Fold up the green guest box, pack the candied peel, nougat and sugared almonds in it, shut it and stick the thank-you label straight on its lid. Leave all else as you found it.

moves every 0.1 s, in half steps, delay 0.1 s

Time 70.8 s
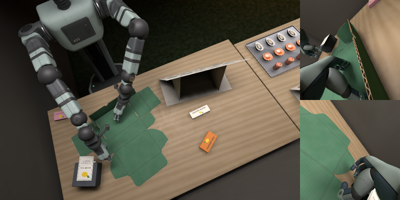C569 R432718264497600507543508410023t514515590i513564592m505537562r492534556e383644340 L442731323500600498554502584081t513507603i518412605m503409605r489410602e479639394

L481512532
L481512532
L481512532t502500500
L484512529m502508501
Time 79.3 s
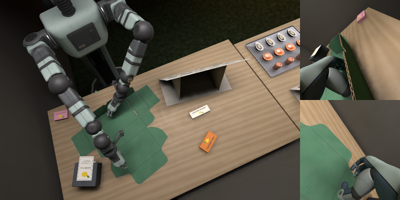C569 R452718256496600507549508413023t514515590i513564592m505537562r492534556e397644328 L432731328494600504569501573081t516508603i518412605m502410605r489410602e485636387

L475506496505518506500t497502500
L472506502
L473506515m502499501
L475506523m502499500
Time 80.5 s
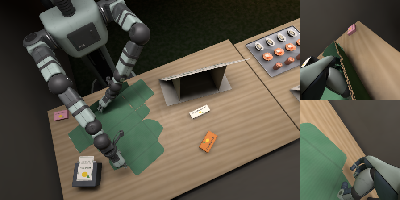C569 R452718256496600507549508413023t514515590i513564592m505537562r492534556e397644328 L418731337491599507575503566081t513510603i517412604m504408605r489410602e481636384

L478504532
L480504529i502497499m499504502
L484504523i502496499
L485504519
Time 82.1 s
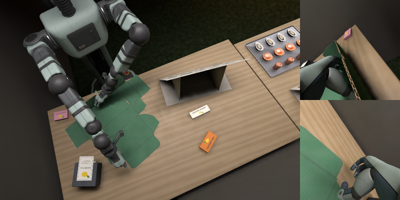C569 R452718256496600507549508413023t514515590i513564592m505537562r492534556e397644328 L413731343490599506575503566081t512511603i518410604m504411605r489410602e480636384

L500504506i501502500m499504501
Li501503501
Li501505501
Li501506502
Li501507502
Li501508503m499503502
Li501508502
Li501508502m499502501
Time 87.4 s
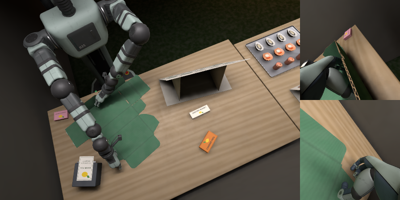C569 R443731256495599513538514409023t514515590i513564592m505537562r492534555e395652326 L413731344490599506575503566080t513507603i517419606m504410605r489410602e480636384

R496510504
R496512504 Lt499498500
R496508504 Lt499499500i502499500
R496504504
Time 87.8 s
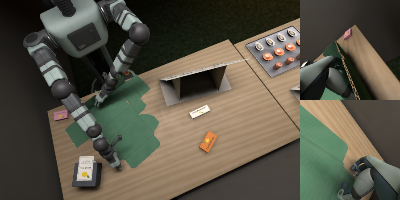C569 R443733256495599513538514409023t514515590i513564592m505537562r492534556e395653326 L413731344490599506575503566080t513507603i517419606m504410605r489410602e480636384

Lm498500500
hold
Li502498499
Lm498500501
hold
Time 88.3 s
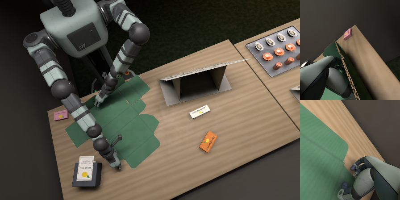C569 R443734256495599513538514409023t514515590i513564592m505537562r492534556e395653326 L413731344490599506575503566080t513507603i517419606m503410605r489410602e480636384

Li502499500
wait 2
R497500503 L498512504i503501501
hold
R497502503
Li503500500
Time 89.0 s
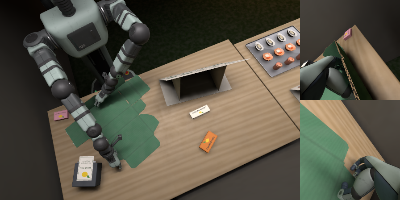C569 R443734256495599513538514409023t514515590i513564592m505537562r492534556e395653326 L413731344490599506575503566080t513507603i517419606m503410605r489410602e480636384

R497502503
Li503499500
R497502503 Li503499500
hold
Li503498499m499501501
hold
Ri500501500 Li503497499
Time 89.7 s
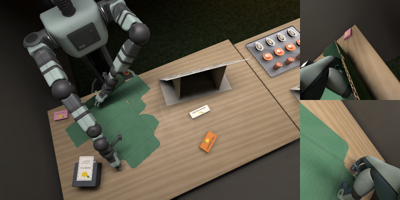C569 R443734256495599512538514409023t514515590i514564591m505537562r492534556e395653326 L413731344490599506575503566080t513507603i517419606m503410605r489410602e480636384

Li503498500
Li503499500
L498510504504502499500
R497502506
R495500507i499501501
R494500508 Li503500500
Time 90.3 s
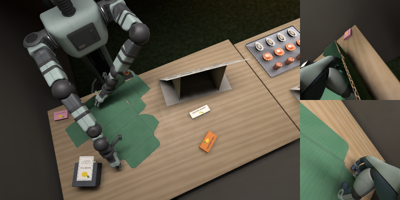C569 R443734256495599513538514409023t514515590i514564591m505537562r492534556e395653326 L413731344490599506575503566080t513507603i517419606m503410605r489410602e480636384

R494500508
L498512504
R495502507i500500501 Li503501501
R495500507
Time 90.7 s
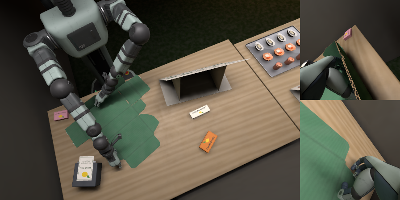C569 R442734257495599512538514409024t514515590i513565591m505537562r492534556e395651326 L413731344490599506575503566080t513507603i517419606m503410605r489410602e480636384

R495500507i500499501
R494502505
R494502505 Li503500500
R496500504 Li503499499
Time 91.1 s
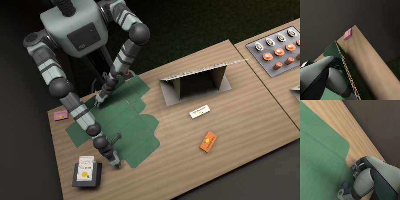C569 R442734258495599512538513409024t513514590i513565592m505537562r492534556e395649326 L413731344490599506575504566080t513507603i517420607m504410605r489410602e480636384

hold
Li503498499m498501500
R497502503i500498500 Li502499500
Li502501501
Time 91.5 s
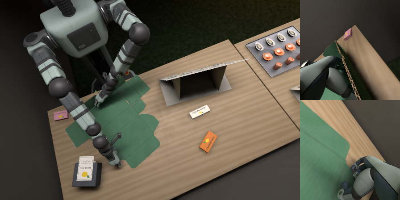C569 R442734259495599513538514409024t513514590i513565592m505537562r492534556e395649326 L413731344490599506575504566080t513507603i518419606m504410605r489410602e480636384

Lm498501501
Li502500500
Ri500498500
hold
Lt498498500
hold
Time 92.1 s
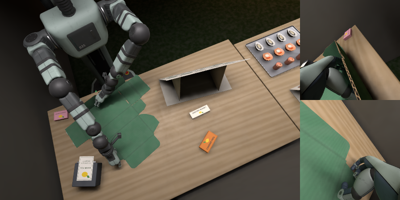C569 R442734258495599512538514409024t513514590i513565592m505537562r492534556e395649326 L413731344490599507575503566080t513508603i517419606m503410605r489410602e480636384

Ri500497500 Li503501500
hold
Li503502501
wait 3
R497502506501502501500
R495502507i500497499 Lm498501501
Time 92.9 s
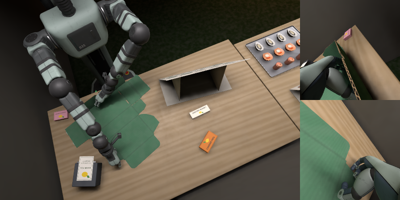C569 R442734258495599513538514409024t513514590i513565592m505537562r492534556e395649326 L413731344490599506575503566080t513507603i517420606m503410605r489410602e480636384

R495502507
R495500507 Li503501500
hold
R497496506 Li503500500
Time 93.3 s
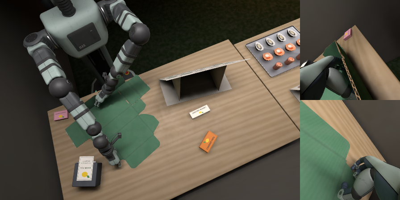C569 R442734259494599513537514408024t513514590i513566591m505537562r492534556e395649326 L413731344490599507575503566080t513507603i517420606m503410605r489410602e480636384

R497494506i501495499 L498510504
R497492506
R497488506i501494499
R497486503 Lt499499500i502500500
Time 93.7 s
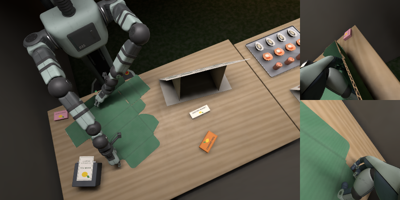C569 R441733259494599513537514408024t513514590i513566592m505537562r492534556e395647326 L412731344490599507576503565079t513507603i518420606m503410605r489410602e480636384

R496484504499500499500i500494499
R496480504497500497500i500494499
R497478506496500498500
R495478507496500498500i501494498 Li501500500
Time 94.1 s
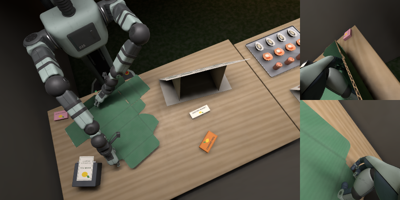C569 R441730259495599512537513408024t513514590i513565592m505537562r492534556e395644326 L412731344490599507576503565079t513507603i518420606m503410605r489410602e480636384

R495478507496500498500
R497478508496500498500
R497486508i501494498
hold
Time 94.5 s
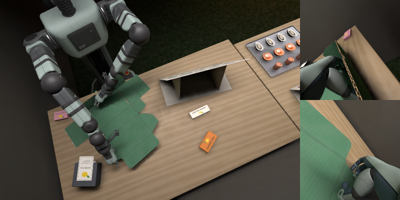C569 R440726259496600509537510408024t513515590i513565592m505537562r492534556e394638327 L412731344490599507576503565079t513507603i518420606m503410605r489410602e480636384

L503512503
Ri501493498
Lt499499500
Li500501500
hold
Lt500499500
hold
Ri501493498 Lm499501501
Li500501501m499501502
Ri501492498
Li500501500
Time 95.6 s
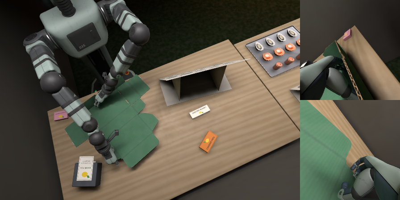C569 R440725260496600508537509408024t513515590i513565591m505537562r492534556e394637327 L412731344490599507576504565079t513507603i518420606m503410605r489410602e480636384

hold
Li500499499
Lm499501500
Li500492498
Li500491498
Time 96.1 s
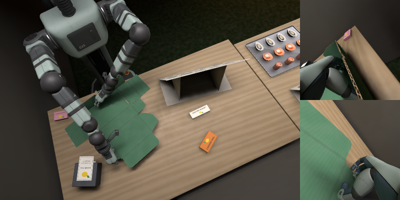C569 R440725260496600508537509408024t513515590i513564591m505537562r492534556e394637327 L412731344489599506576504565079t513507603i518420606m503410606r489410602e481636384

R498496507499500499500 L501510501
R497488508494500497500
R497478511490500495500
R495470513486500494500 Li500499500
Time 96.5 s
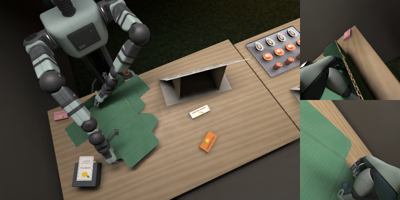C569 R440724260497600507538507408023t513515590i513564591m505537562r492534556e394635327 L412731344490599507576503565081t513507603i518412604m504410605r489410602e480636384

R492466515483500494500
R491464517482500492500
R489464518482500492500 L503512503t499499500
R486462521482500492500
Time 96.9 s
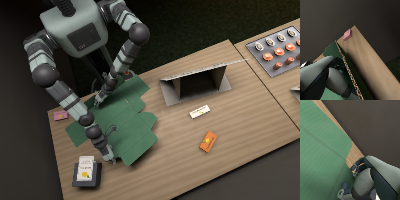C569 R439718261501600496537496407023t513515590i513563591m505537562r492534556e392626330 L412731344490599507576503565081t514507603i518410604m503410605r489410602e480636384

R486464524483498494500
R485466525483498494500i500494498
R488476519489500494500
R492490512494500497500
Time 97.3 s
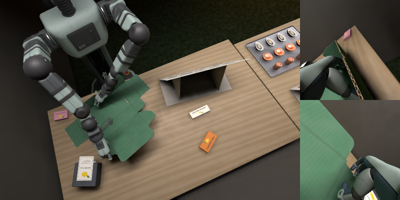C569 R437711264506598484537482409023t513515590i513563591m505537562r492534555e390617333 L412731344490599507576503565081t514507602i518411604m503410605r489410602e480636384

Ri500501500
R500498500i499505501
Ri499506502
R500498500
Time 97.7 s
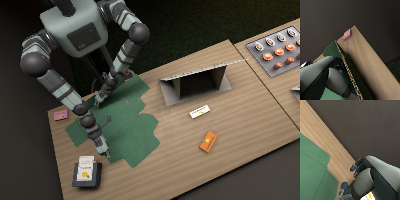C569 R436709266508598480537478410021t513515590i514560590m505537562r492534556e390616334 L412731344490599507576503565081t513507602i518411604m503410605r489410602e480636384

hold
hold
Lt499499500
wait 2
R500500497
Lm499502502
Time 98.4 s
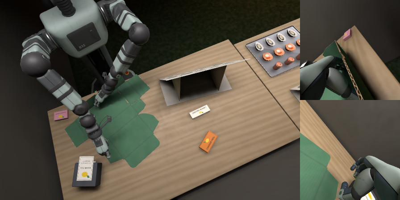C569 R436708266508598479537478410023t514515590i513564592m505537562r492534555e390616334 L412731344490599507576503565081t513507602i518411604m503410605r489410602e480636384

hold
hold
hold
L501512501
Lm499502501
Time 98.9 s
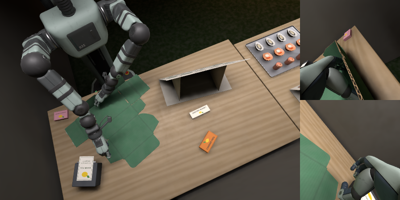C569 R436708266508598479537478410023t514515590i513564592m505537562r492534556e390616334 L412731344489599506576504565081t513507602i518411604m503410606r489410602e480636384

hold
hold
hold
hold
hold
Lm499502500
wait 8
Lm500502502
hold
hold
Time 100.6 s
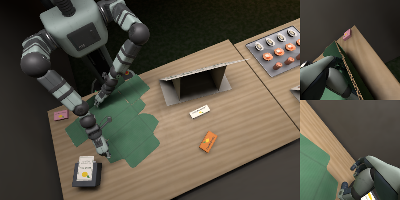C569 R436708265508598480537478410023t514515590i513564592m505537562r492534556e390616334 L412731344490599507576503565081t513507602i518411604m503410605r489410602e480636384

hold
hold
hold
hold
hold
Lm499503501
hold
hold
hold
hold
hold
hold
hold
Lm499502501
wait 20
Rm500497504
Rm500502509
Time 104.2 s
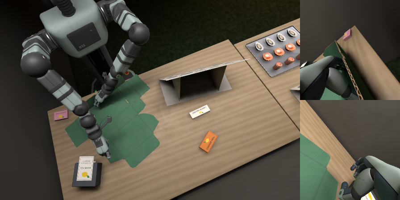C569 R436708266508598480537478410023t514515590i513564592m505537563r492534556e390616334 L412731344490599507576504565081t513507602i518411604m503410605r489410602e480636384

Rm499504510
Rm499506511
Rm499507510
Rm500508510
